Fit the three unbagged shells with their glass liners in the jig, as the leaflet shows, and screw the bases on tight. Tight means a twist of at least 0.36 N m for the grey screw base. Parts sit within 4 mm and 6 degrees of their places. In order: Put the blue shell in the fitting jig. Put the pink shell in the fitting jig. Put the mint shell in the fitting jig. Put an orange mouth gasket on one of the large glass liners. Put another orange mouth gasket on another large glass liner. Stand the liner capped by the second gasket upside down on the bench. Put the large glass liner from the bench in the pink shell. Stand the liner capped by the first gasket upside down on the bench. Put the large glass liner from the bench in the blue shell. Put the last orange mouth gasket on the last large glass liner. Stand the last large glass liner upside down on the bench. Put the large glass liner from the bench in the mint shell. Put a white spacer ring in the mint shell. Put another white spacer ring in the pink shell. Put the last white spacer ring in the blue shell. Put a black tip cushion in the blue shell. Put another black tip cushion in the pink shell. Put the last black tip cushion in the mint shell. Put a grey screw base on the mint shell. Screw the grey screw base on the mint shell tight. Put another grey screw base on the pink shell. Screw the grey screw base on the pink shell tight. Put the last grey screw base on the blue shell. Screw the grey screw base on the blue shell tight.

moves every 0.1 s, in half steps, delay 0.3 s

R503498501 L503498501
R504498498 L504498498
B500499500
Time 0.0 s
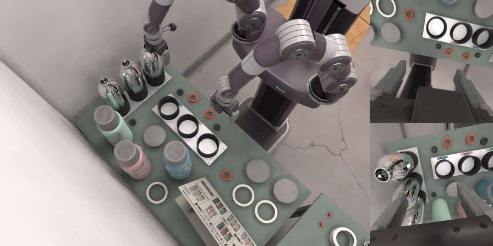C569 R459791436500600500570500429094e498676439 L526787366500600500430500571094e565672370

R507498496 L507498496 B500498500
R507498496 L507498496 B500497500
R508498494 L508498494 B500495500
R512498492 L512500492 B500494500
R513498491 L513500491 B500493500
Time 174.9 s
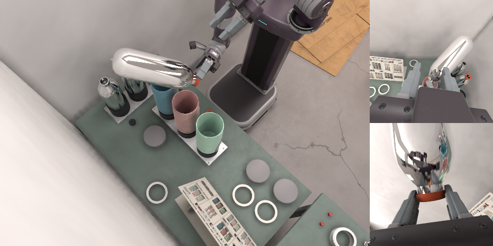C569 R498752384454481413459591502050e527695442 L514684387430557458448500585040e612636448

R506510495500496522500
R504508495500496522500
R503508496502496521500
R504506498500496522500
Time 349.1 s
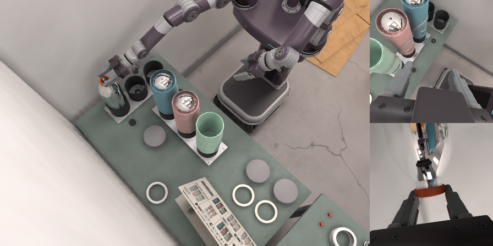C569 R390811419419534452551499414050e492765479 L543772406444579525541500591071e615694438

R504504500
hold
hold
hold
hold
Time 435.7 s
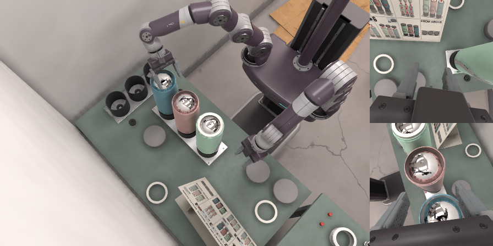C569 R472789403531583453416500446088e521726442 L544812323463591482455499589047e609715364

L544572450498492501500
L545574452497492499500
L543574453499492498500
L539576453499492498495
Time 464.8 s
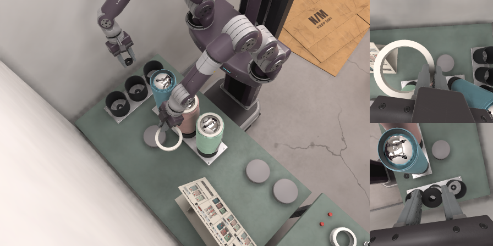C569 R430784427519595476421500438039e468689464 L467789353460589479453500588011e532692391

B466506500
B480504500
hold
hold
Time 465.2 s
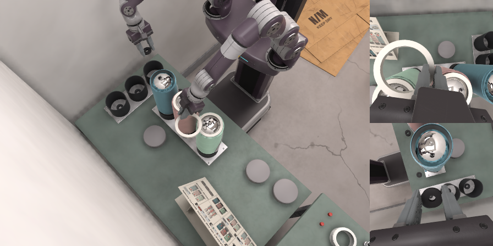C569 R449784440519595475421499438039e487690477 L485788365460589478453500588011e551692403

hold
hold
hold
R505496504 L504496516500504500500
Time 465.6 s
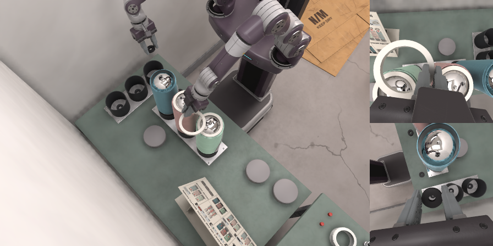C569 R451784441519595476421500438039e492690480 L487789366460589479453500588011e556692406

R499500503 L495498530500510500500
R492500502 L483498551500518500500
R488498504 L478498572500526500500
R489498505 L477496586500530500500
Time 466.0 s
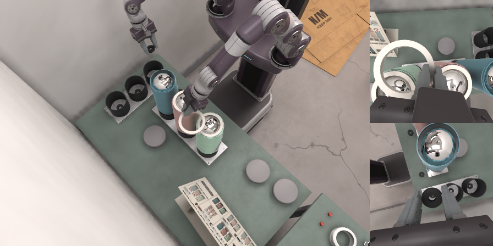C569 R451784441519595475421500438039e492690480 L487789368460589479454500589011e556692406

R489498505 L475496591500530500500
R489496505 L470496591500530500500
R488496504 L467496589501530502500
R487498502 L469496588501530502500
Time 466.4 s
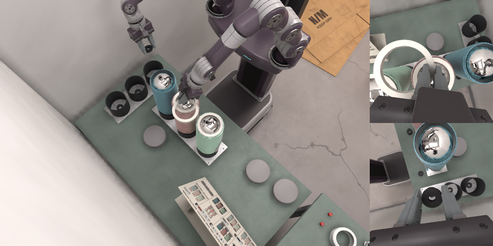C569 R448784442519595476421500438039e490691480 L482789384457589487472501596011e555691411

R487500502 L469498590501528502500
R489500505 L469504588502526499500
R492498506 L466510587502526499500
R491496505 L464514583501526502500
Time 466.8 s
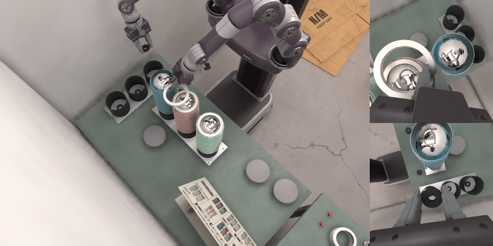C569 R445784442519595476421500438039e488692480 L475789402455589496493501600011e552691418

R490496503 L464516575501524502500
R494498501 L472514555501518502500
R498498501 L482510534501510502500
L493504517
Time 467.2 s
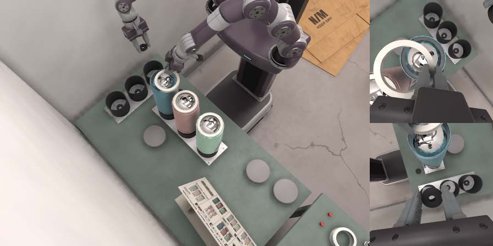C569 R443784443519595475421500438039e486693480 L467792420455589504512501599011e547694423

hold
R504498500
hold
hold
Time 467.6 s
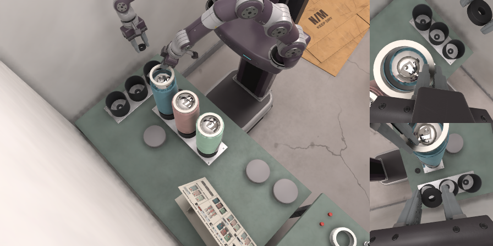C569 R441784443519595476421500438039e486693480 L463794427455589507518501598011e543698426

hold
hold
L504498498
hold
L502498499
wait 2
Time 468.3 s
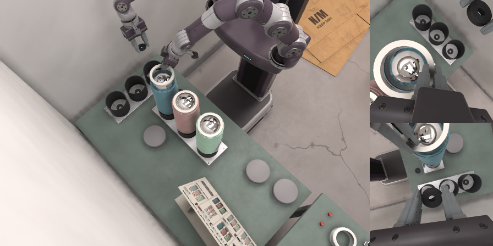C569 R442784444519595475421500438039e486693480 L463794427455589507518501598011e543698426

R503498501 L501504497
L500510496
L499516494
L501522493
L503520496
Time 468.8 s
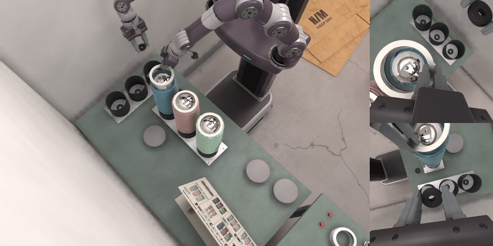C569 R442784444519595475421500438039e486693480 L463794426455589507518501598011e542698426

L502516499
L503510501
L503506501
L503502501
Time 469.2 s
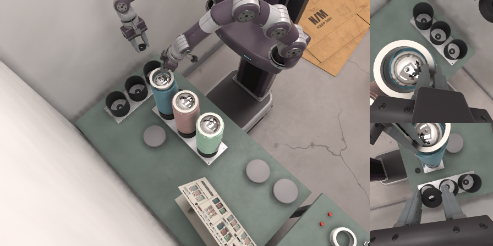C569 R441784444519595476421500438039e486693480 L462799425455589507518501598011e540700425

hold
hold
L503500501
L503498501502500499514
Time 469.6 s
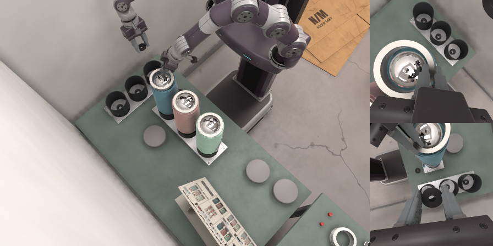C569 R442784444519595475421500438039e486693480 L462800425455589507518501598011e539701425

L503498501502500499509
L502498499500500500500
L502498499
L503496501
L503490501
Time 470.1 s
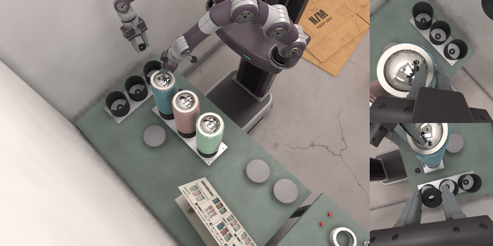C569 R442784444519595475421500438039e485693480 L462800425455589508518501598020e539701425

L504482498500500500504
L508474498
L512468496500500500504
L522464491
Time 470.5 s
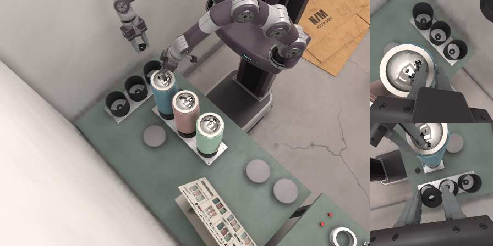C569 R441784444519595476421500438039e486693480 L462799425455589507518501598021e539701425

L533468485500500500503
L537478484
L532488484
L520494490
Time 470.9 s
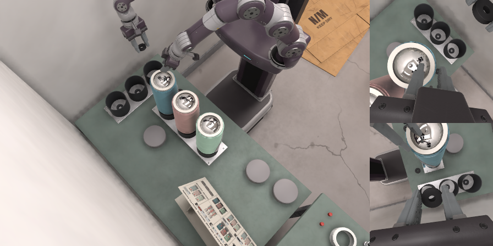C569 R442784444519595475421500438039e486693480 L465792424455589507518501598031e544697425

L509496495
hold
hold
L495500496500504500506
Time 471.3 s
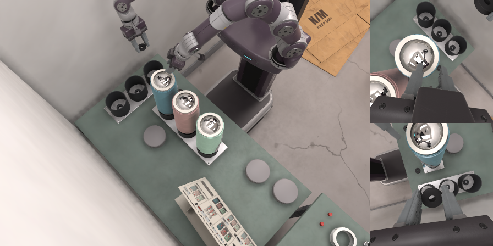C569 R442784444519595476421500438039e485693480 L470790421455589507518501598031e549693424

L487500491500508500521
L477502485500516500500
L468504481500522500516
L467506479503524501500
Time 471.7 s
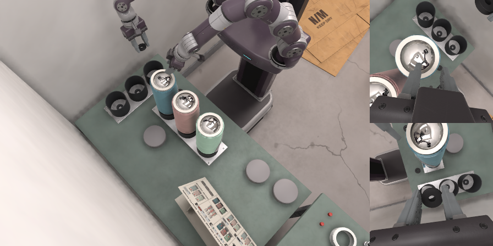C569 R442784444519595475421500438039e485693480 L469790421456589508520501598051e548694423

L473508482503524501517
L482510487501526502500
L489512492501526502500
L495520496500524500500
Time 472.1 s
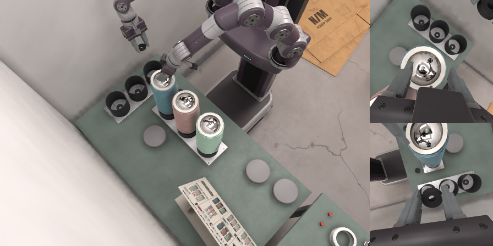C569 R441784444519595475421500438039e486693480 L462792417458589516535500594082e543698419

L498526501500522500500
L501524502499518503500
L503518501499510503505
L504514500500504500500
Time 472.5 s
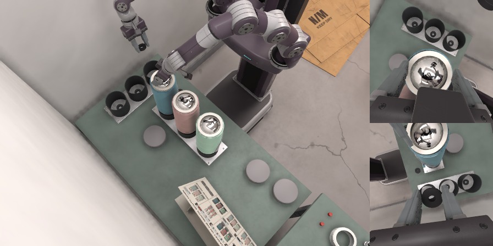C569 R442784444519595475421500438039e486693480 L459796415462589524552499585085e538704415

L503510501
L503506501
L503506501
hold
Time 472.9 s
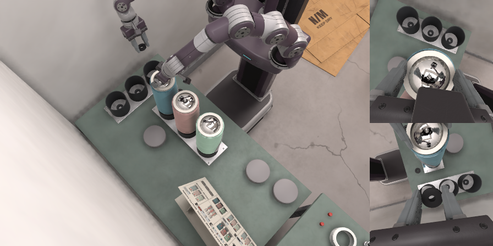C569 R442784444519595475421500438039e486693480 L459800415464589527559500581090e535707414

L503506501500500500503
L503506501
hold
hold
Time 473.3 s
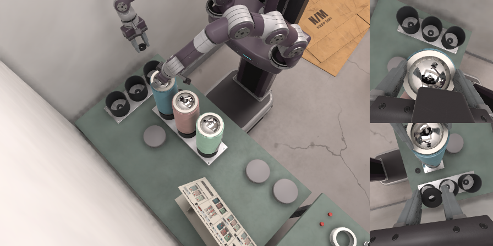C569 R442784444519595475421500438039e486693480 L459800416463589527558500581090e535708414

L503506501500500500503
L503506501500500500495
hold
hold
R503498496 L505492502
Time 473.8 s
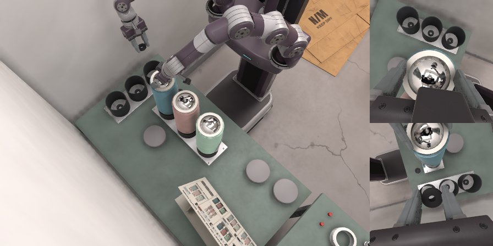C569 R442784444519595475421500438039e485693480 L459800416463589527558500581093e535708414

R505498493 L506476504
R510498488 L505458502
R515500486 L510454502500498500494
R516500483501498502500 L524466503499490498500
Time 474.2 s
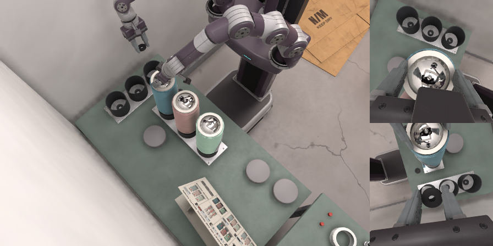C569 R442784443519595476421500438039e485693480 L459800416463589527558500581088e535708414

R515500481 L537480506499482498495
R513502482 L554488508498476496500
R512502480500498500500 L565490512497470495496
R515500481 L566492516497466495500
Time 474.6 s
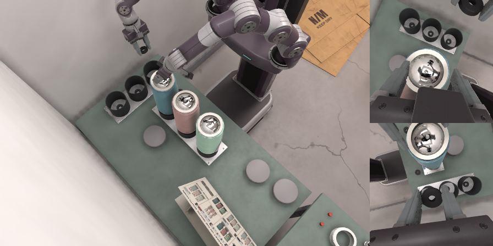C569 R444785440519595476422500437039e487693478 L462792416462589524554500584077e539702415

R515500481 L565494518499464494496
R515502481501500502500 L557496523500464496500
R515502481 L547502526499466494500
R513502482501498502500 L540514529499470494500
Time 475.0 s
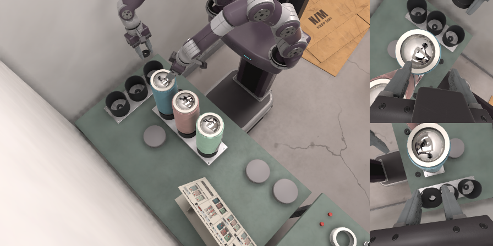C569 R446785436519595477423500437039e487693476 L475790419460591514533500594069e549694420

R513502482 L535526529500470496496
R513502482502498499500 L533542530500470496500
R514502484 L532554531499470494500
R514504484501498502500 L530562532500470496500
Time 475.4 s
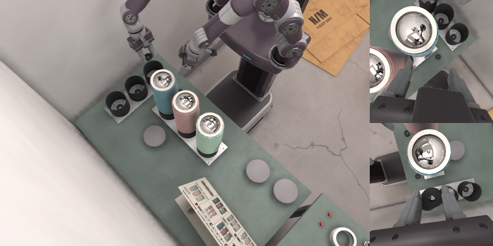C569 R449786432518596478423500436039e488693474 L484792425461592504509500600065e555689426

R516504483 L526568529500470496497
R516504483501498502500 L521570523502472495507
R514504484 L513568516503476496500
R514504484 L503570514503478496500e466556517
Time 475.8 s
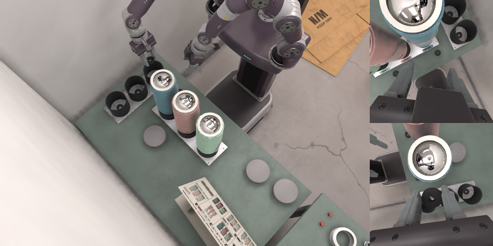C569 R451787428518596479424500435039e489694472 L490805431465594495487500599062e551692431

R513504482501498502500 L495570516503478496500
R513504482 L489574519502478495500
R516504483 L489578522502480495503
R517504485 L485580523503482496500
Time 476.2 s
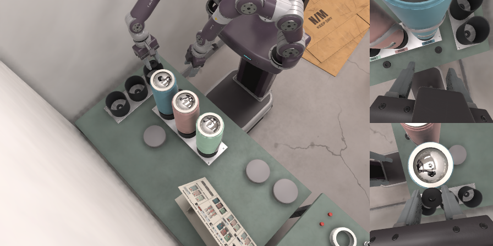C569 R454789424518596480425500434039e490694470 L492820435470595490470500595062e545704436

R517504485501500502500 L484578522503482496495
R518504482501498502500 L483578520503484496500
R516506483 L482576518504490498500
R516506483 L485576514503492501505
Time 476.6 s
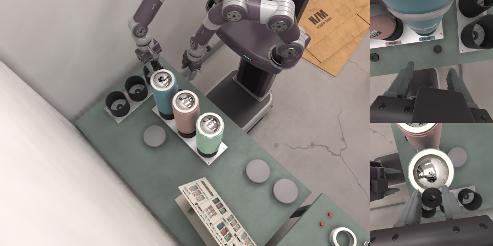C569 R457790421517597481425500434039e491695468 L488838440476596487456501590065e536719441

R517506485 L485574510501494502500
R520504486 L482574505501496502500
R517504485501498502500 L479574499501496502500
R514504484 L478572496
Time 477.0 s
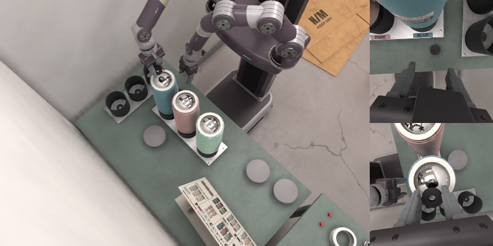C569 R460792417517597481426500433039e492695465 L485855443479597487449501586060e529735444

R515504486 L479568495501498502500
R512504489 L484552495
R508502494 L488532495
L494514496
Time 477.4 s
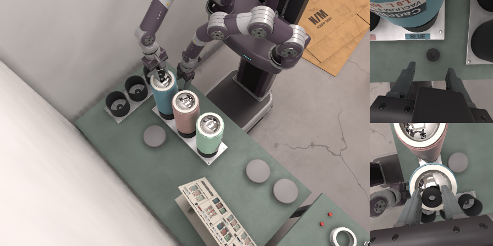C569 R463793414516597482426500432039e493696463 L481871444480597486447501585060e524752445

hold
hold
hold
hold
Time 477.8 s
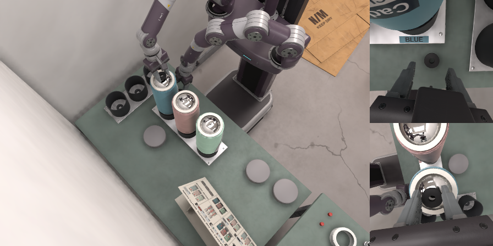C569 R464794412517597482426500432039e494696462 L479878443479597486447501585060e523761444

hold
L501498502
hold
hold
L502498499
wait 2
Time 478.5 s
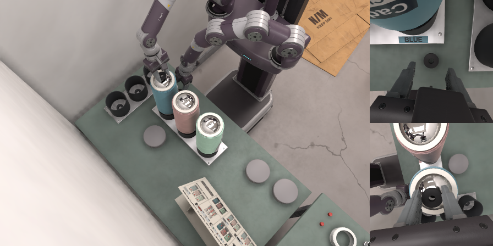C569 R464794413517597482426500432039e494696462 L478878443479597486447500585060e523761444

R504500498 L499502498
L496506497498500501503
R502502499 L494514496
R501506497 L492522497501500502495
R501508497 L489526497
R502506499 L493528495
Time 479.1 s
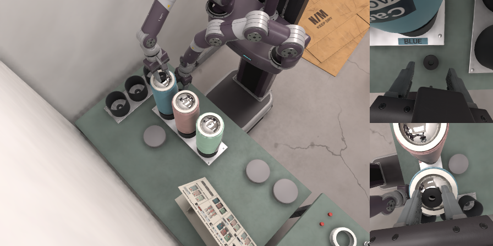C569 R464794412516597482426500432039e493696462 L477879442479597486447501585063e523762444

R503506501 L495528496
R503506501 L497528495
R503506501 L498528496
R502506499 L499526498
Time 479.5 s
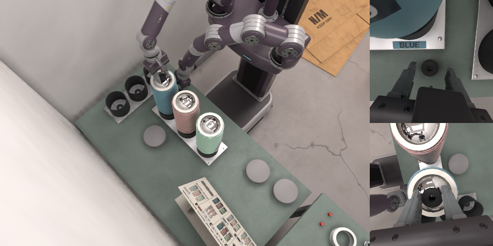C569 R463796412517597482426500432039e493697461 L475885442479597486447500585058e522768443

R502506499 L500518500501498502503
L502510499
R504500500 L502504499500500500497
hold
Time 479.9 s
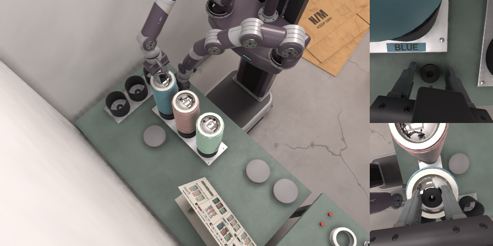C569 R463798412517597482426500432039e492698461 L475892441478597486447500584058e522775443

hold
hold
hold
hold
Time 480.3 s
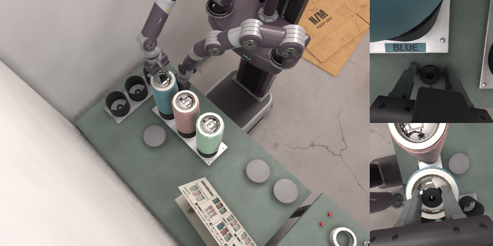C569 R463798412516597482426500432039e492698461 L475893441479597486446500584056e522777443

R503502501 L502498499499500503460
L502498499498500501460
R503504501 L503498501500500500490
R503506501 L503500501500500500490
R504506500 L502500499500500500490
R504506500
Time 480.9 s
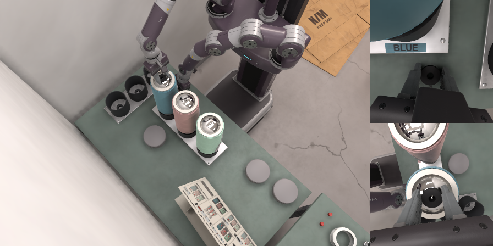C569 R463798412516597482426500432039e492698461 L475893441478597486446500584039e522777443

R504506500
hold
hold
hold
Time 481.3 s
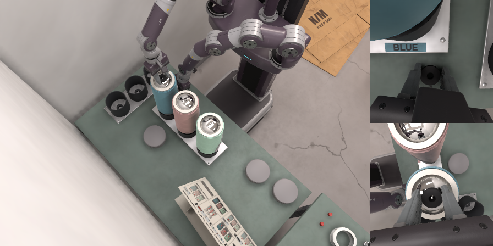C569 R463798412516597482426499432039e492699460 L475893441478597486446500584038e522777443

hold
R504502500
R504500500502500499515
R504498500
hold
R504496498
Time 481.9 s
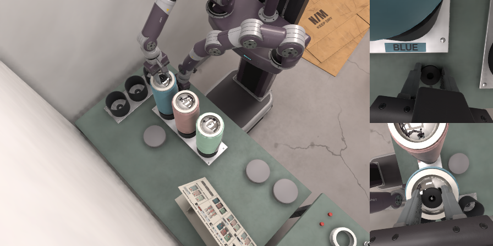C569 R463799412516597482426499432039e492699460 L475893441478597486446500584038e522777443

hold
hold
R502496499
R503490501500500500505
R503482501
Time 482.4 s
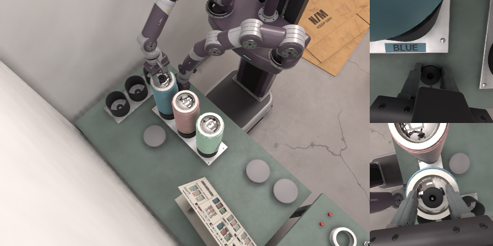C569 R463798412517597482426500432054e492699460 L475893441478597486446500584038e522777443

R503474501
R502470499500500500497
R502480499
hold
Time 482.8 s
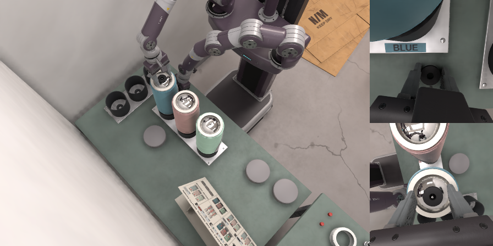C569 R463796412517597482426500433059e492698461 L475893441478597486446500584038e522777443

R502498499
hold
hold
hold
